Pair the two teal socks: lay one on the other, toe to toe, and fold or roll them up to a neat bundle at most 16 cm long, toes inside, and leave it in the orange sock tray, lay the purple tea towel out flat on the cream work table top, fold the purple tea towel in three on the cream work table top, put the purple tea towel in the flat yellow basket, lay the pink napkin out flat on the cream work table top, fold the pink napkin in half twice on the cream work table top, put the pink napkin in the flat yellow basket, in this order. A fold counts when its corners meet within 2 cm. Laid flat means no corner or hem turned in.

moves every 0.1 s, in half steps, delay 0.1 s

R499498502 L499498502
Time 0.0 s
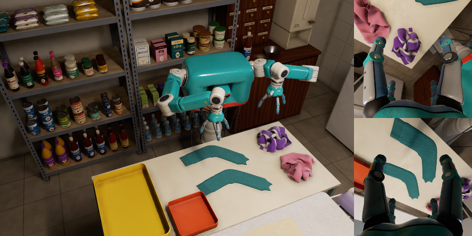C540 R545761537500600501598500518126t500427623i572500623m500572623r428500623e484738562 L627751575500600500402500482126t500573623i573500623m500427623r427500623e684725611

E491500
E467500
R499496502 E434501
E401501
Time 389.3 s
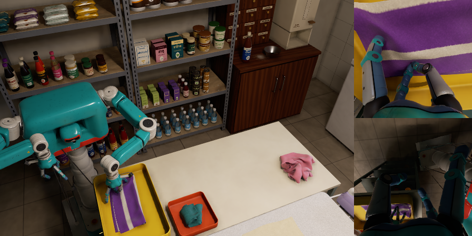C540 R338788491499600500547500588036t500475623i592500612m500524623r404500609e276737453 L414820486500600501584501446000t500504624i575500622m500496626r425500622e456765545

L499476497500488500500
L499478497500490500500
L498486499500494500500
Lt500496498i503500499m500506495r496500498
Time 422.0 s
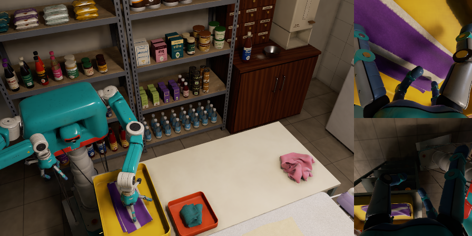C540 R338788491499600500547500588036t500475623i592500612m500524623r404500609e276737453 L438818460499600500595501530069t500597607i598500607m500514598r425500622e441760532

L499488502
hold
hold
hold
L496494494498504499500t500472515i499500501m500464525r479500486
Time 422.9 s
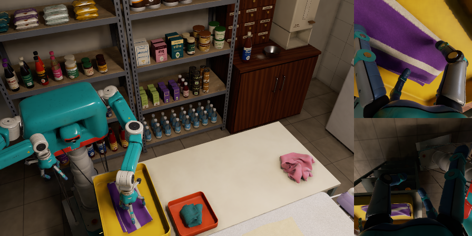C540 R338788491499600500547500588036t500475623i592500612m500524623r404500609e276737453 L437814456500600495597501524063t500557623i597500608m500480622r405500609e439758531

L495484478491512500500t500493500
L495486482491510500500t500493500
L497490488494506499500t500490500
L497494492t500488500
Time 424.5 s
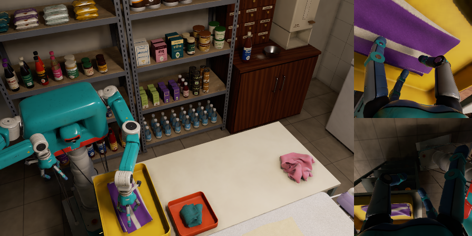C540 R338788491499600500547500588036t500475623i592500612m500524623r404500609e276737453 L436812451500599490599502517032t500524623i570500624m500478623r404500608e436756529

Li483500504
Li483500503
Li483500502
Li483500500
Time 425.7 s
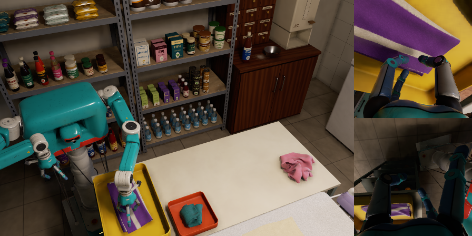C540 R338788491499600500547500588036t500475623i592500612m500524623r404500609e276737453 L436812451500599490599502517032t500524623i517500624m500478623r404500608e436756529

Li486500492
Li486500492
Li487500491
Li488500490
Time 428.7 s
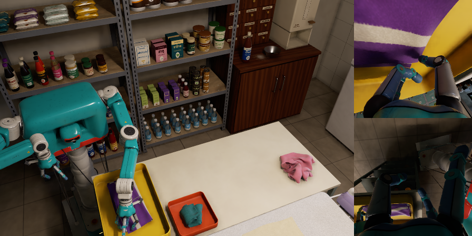C540 R338788491499600500547500588036t500475623i592500612m500524623r404500609e276737453 L435820433498589455600502501032t500524623i486500599m500478623r404500608e432764529

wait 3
L499496502
hold
hold
L499500502499502497500
L497504501500502496500
L497508501501500494500
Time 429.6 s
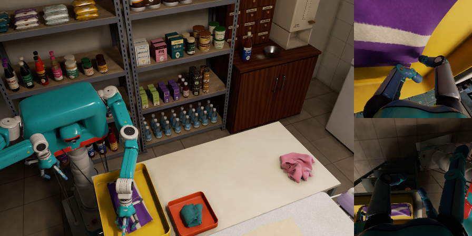C540 R338788491499600500547500588036t500475623i592500612m500524623r404500609e276737453 L435820432499589455600501500032t500524623i486500599m500478623r404500608e432764529

L496508500501500494500
L497508501501500494500
L499506502500500496500
L499502502
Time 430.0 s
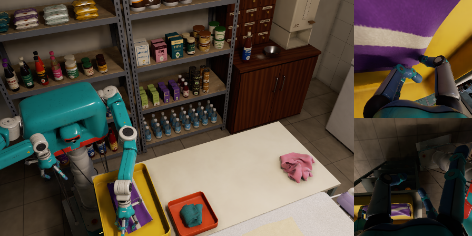C540 R338788491499600500547500588036t500475623i592500612m500524623r404500609e276737453 L434822432502589455600497500032t500524623i486500599m500478623r404500608e431764528

hold
hold
Lt500491500m500507501
hold
L501502503
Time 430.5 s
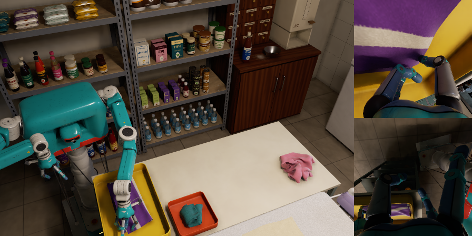C540 R338788491499600500547500588036t500475623i592500612m500524623r404500609e276737453 L434822432503589455600497500029t500522623i486500599m500480623r404500608e431764528

hold
hold
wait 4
L500492504
L498482504
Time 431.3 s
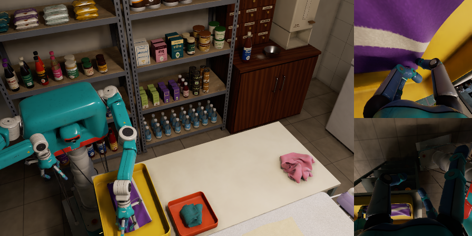C540 R338788491499600500547500588036t500475623i592500612m500524623r404500609e276737453 L434822432503589455600497500016t500516623i486500599m500486623r404500608e431764529

L498474504
L497468505502498501500
L498470510507498503500
L498472514511498505500
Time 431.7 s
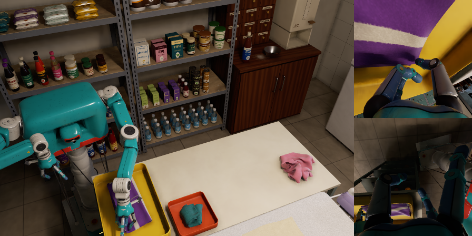C540 R338788491499600500547500588036t500475623i592500612m500524623r404500609e276737453 L434817433503590456600497501016t500515623i486500599m500485624r404500608e433761529

L499476522511496505500
L500480529511496505500
L501484527509498504500
L500488520507498503500
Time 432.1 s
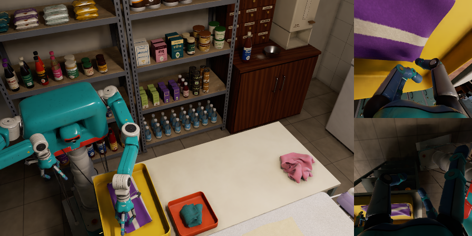C540 R338788491499600500547500588036t500475623i592500612m500524623r404500609e276737453 L434813438501593464600501503016t500515623i486500599m500485624r404500608e437759530

hold
L498496504
hold
hold
L490498511508494502500
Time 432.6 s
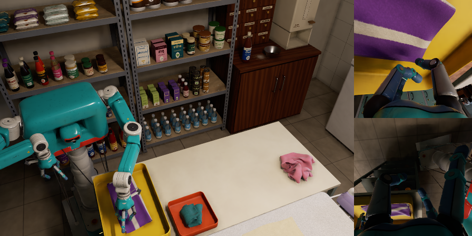C540 R338788491499600500547500588036t500475623i592500612m500524623r404500609e276737453 L434812440500594466600502504016t500515623i486500599m500485624r404500608e437759530

L481498522516490503500
L473498529523484502500
L471502535528482502500
L470502537529480505500
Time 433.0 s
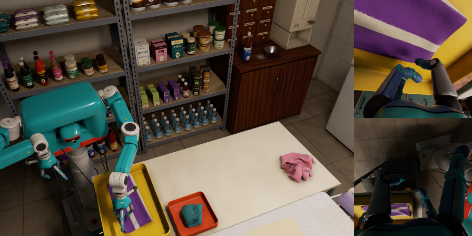C540 R338788491499600500547500588036t500475623i592500612m500524623r404500609e276737453 L430813445501598479599502513016t500515623i486500599m500485624r404500608e435758529

L471500535529480505500
L475498530525484503500
L480500524519488502500
L489498515
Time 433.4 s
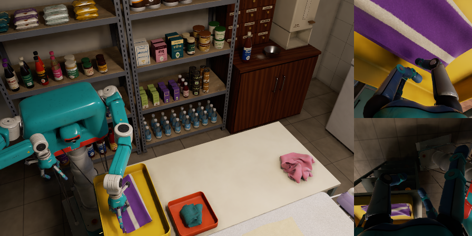C540 R338788491499600500547500588036t500475623i592500612m500524623r404500609e276737453 L424814452499600500596501527016t500515623i486500599m500485624r404500608e426756525

hold
L501498503
hold
hold
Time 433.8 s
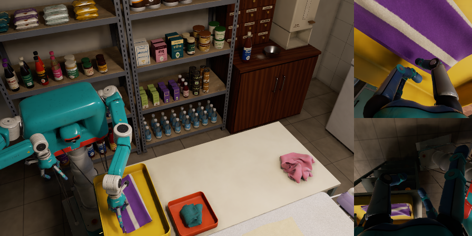C540 R338788491499600500547500588036t500475623i592500612m500524623r404500609e276737453 L423814453499600501596501528016t500515623i486500599m500485624r404500608e426756525

hold
Lt500513500i507500509r511500508
Lt500518502i510500511r514500510
Lt500526504i511500511r514500509
Lt500526502i512500510r513500507
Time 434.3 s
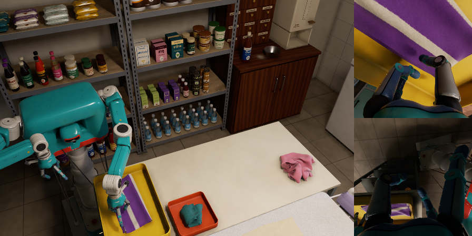C540 R338788491499600500547500588036t500475623i592500612m500524623r404500609e276737453 L423814453499600501596501528030t500529625i493500607m500485624r414500616e426756525

Lt500526499i513500509r511500506
Lt500526496i513500509
Lt500526493i514500508
Lt500523492i515500507
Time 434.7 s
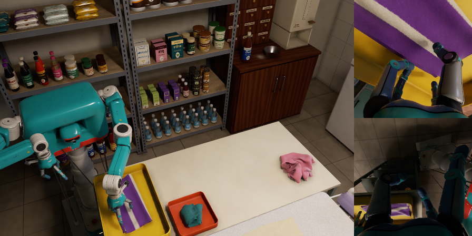C540 R338788491499600500547500588036t500475623i592500612m500524623r404500609e276737453 L423814453499600501596501528064t500563624i507500618m500485624r426500622e426756525

Lt500518492i513500505
Lt500512494i512500503
Lt500509495i512500502
Lt500507496i511500501
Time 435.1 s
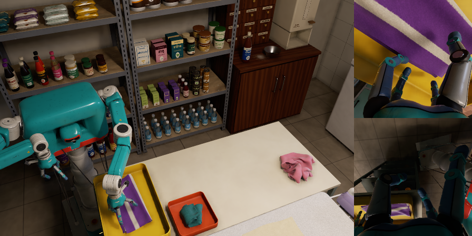C540 R338788491499600500547500588036t500475623i592500612m500524623r404500609e276737453 L423814453499600501596501528087t500587615i524500624m500485624r427500623e426756525

Lt500493506i507500499
Lt500501500i511500500
Lt500509494i512500500
Lt500512491i513500500
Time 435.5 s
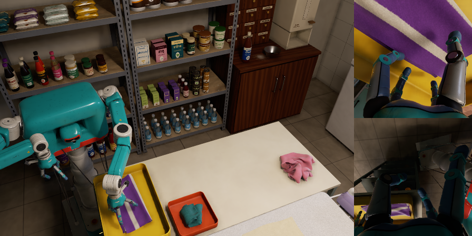C540 R338788491499600500547500588036t500475623i592500612m500524623r404500609e276737453 L423814453499600501596501528088t500587616i534500624m500485624r427500623e426756525

Lt500507494i512500499
Lt500501499i512500499
Li509500499
Lt500500499
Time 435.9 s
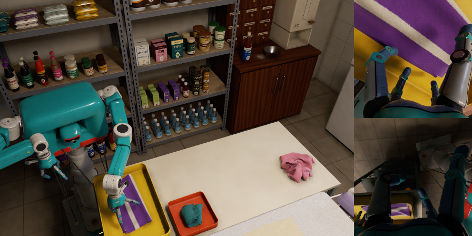C540 R338788491499600500547500588036t500475623i592500612m500524623r404500609e276737453 L423814453499600501596501528097t500596609i550500624m500485624r427500623e426756525

hold
Lt500499501
Lt500498502
hold
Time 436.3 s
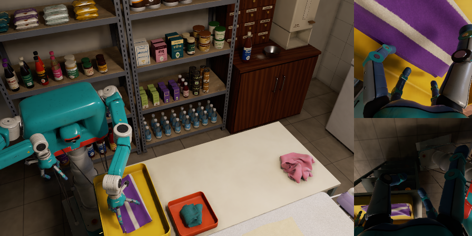C540 R338788491499600500547500588036t500475623i592500612m500524623r404500609e276737453 L423814453499600501596501528097t500596609i552500623m500485624r427500623e426756525

hold
Lt500501499m500512495
Lm500514493
Lm500514492
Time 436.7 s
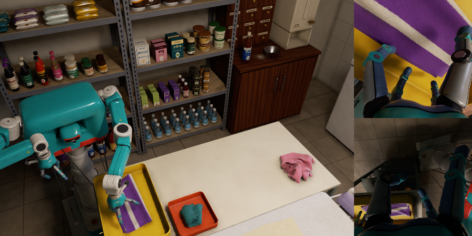C540 R338788491499600500547500588036t500475623i592500612m500524623r404500609e276737453 L423814453499600501596501528090t500595609i552500623m500491622r427500623e426756525

Lm500513491
Lm500513490
Lm500510491
Lt500501499m500507492
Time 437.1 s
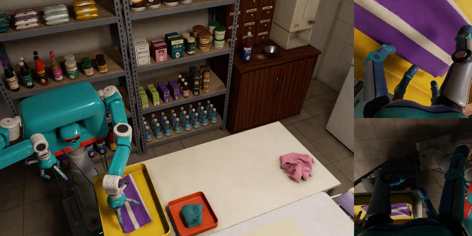C540 R338788491499600500547500588036t500475623i592500612m500524623r404500609e276737453 L423814453499600501596501528073t500595609i552500623m500509609r427500623e426756525

Lm500504494
Lt500501499m500503494
Lm500502495
Lt500501500m500502495
hold
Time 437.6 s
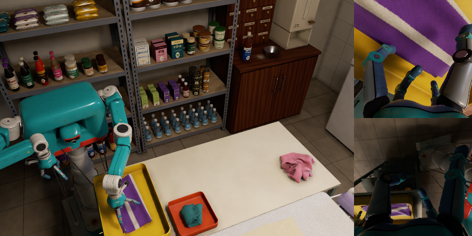C540 R338788491499600500547500588036t500475623i592500612m500524623r404500609e276737453 L423814453499600501596501528070t500596608i552500623m500513601r427500623e426756525

hold
L499502502t500499501m500500499
L499506502
L500512500
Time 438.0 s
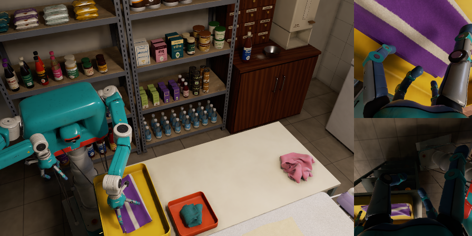C540 R338788491499600500547500588036t500475623i592500612m500524623r404500609e276737453 L423815453499600501596501528069t500597608i552500623m500514598r427500623e426757525

L498514499
L498516499
L498516499
L498516499t500500499
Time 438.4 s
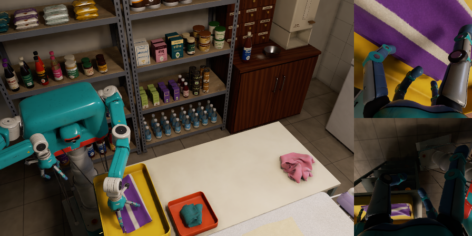C540 R338788491499600500547500588036t500475623i592500612m500524623r404500609e276737453 L423818453499600501596501528068t500596609i552500623m500514598r427500623e424758525

L498516499
L498512499t500501499
L500506500
hold
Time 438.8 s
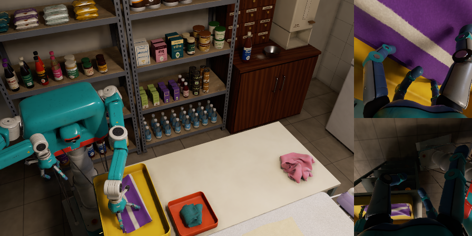C540 R338788491499600500547500588036t500475623i592500612m500524623r404500609e276737453 L423822452499600501596501528069t500597607i553500623m500514598r427500623e420760524

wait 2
Li507500500
hold
Li507500500
Li506500500
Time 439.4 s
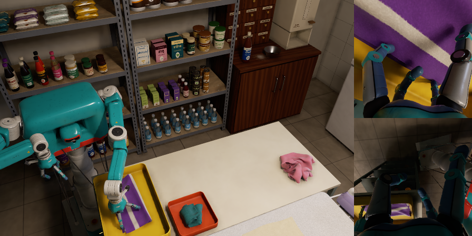C540 R338788491499600500547500588036t500475623i592500612m500524623r404500609e276737453 L423822452499600501596501528069t500597608i557500623m500514598r427500623e419760524

Li506500500
Li506500500
Li506500500
Li506500500
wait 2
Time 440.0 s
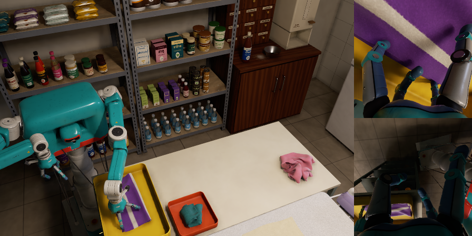C540 R338788491499600500547500588036t500475623i592500612m500524623r404500609e276737453 L423822452499600501596501528069t500597608i566500624m500514598r427500623e419760524

L499500502502500501500
L498500504504500500500e454496490
hold
L498500504
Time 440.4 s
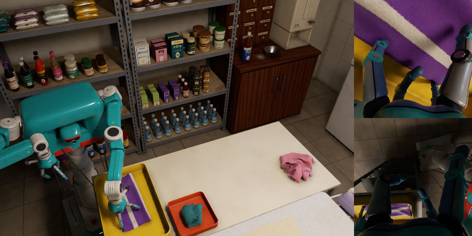C540 R338788491499600500547500588036t500475623i592500612m500524623r404500609e276737453 L423822452499600502596500528069t500597608i568500624m500514598r426500622e415759523

Le496500500
Lt500499500
hold
Lt500501500i506500498
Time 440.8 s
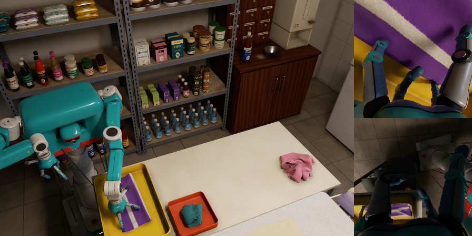C540 R338788491499600500547500588036t500475623i592500612m500524623r404500609e276737453 L423822452499600502596500528068t500596608i568500624m500514598r426500622e413759522

hold
Li506500499
Lt500499501i504500499
Li503500499
hold
Lt500499500
Lt500499501i501500500
